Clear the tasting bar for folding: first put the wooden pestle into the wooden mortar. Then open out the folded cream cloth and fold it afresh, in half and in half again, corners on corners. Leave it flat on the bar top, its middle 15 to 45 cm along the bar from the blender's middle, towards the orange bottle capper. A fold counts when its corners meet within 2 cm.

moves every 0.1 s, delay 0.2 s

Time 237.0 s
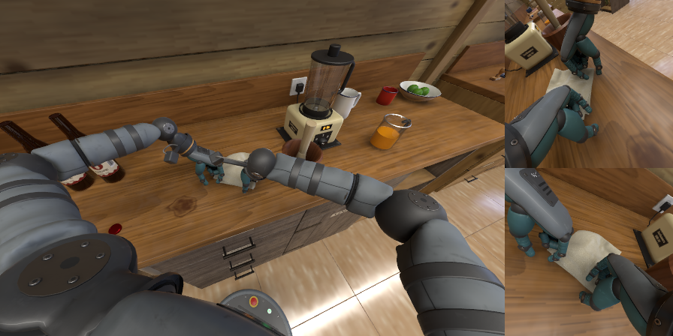C550 R491618334482598487505514599013t515527624i515566626m507543574r490540566l479539560e557561279 L462619339495598480404490474013t515474624i516434625m506457574r490460566l478461560e402556294

R508500495i500500499 Li499498501
R508500496
R507500496 Li499497500
Ri500501500
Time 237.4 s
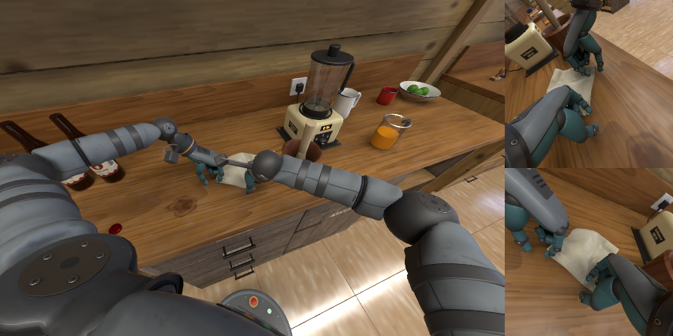C550 R495618332482598487505514599013t515527624i515565625m507544574r490540566l479539560e560561279 L462619339495598480404490474013t515474624i515434625m506457574r490460566l478461560e402556294

Li499496500
hold
Ri500501501 Li499496501
L500500499
L499495498
L500490498i499496501
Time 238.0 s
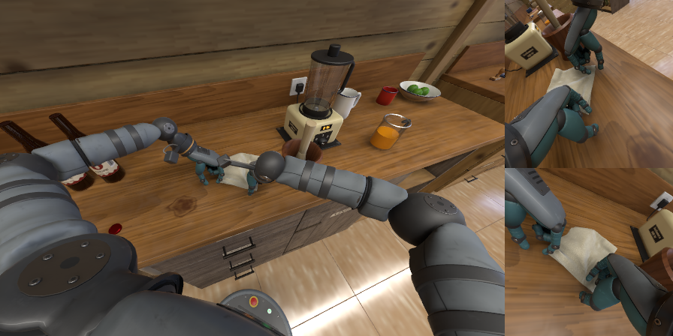C550 R495618332482598487505514599013t515527624i515566625m507544574r490540566l479539560e561561278 L462619339495598480404490474013t515474624i515434625m506457574r490460566l478461560e402556294

Ri499502500 L501488498i500499500
L502489498500499500500i500502500
L501493498i500502499
L501496499
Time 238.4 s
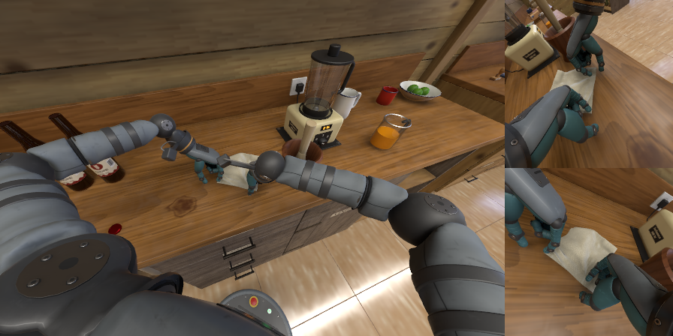C550 R495618332482598487505514599013t515527624i515566625m507544574r490540566l479539560e561561278 L462615338495598480404490474015t515474624i515431626m506457574r490460566l478461560e401554293

hold
hold
L501499499501493498500t500503500i500497500
L503498500501485496500t500507500i500493500
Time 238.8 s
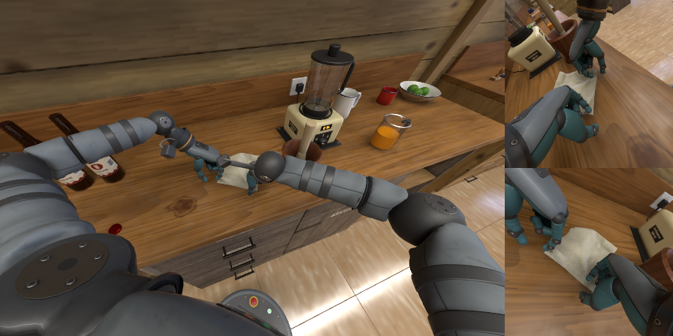C550 R495618332482598487505514599013t515527624i515566625m507544574r490540566l479539560e561561278 L462614339495598480404490473014t515474624i515433625m506457574r490460566l478461560e401554293

L503498500500482496500
L504498501500483496500
L505498501500483496500
L505498501500482496500
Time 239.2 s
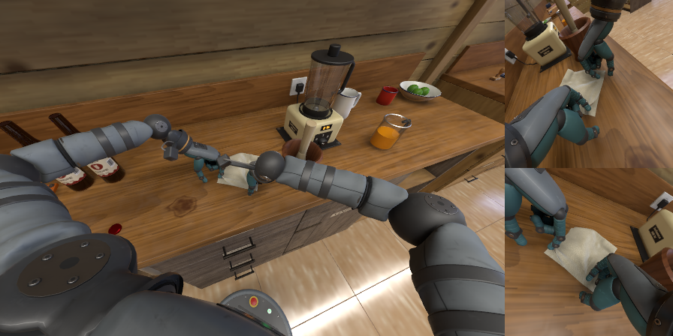C550 R495618332482598487505514599013t515527624i515567625m507544574r490540566l479539560e561561278 L463613339504598480411495454023t515480624i515426625m506457574r490460566l478461560e398552289

L505499501500482496500
L505499501500483496500
L504498501500483496500
L504498501500482496500
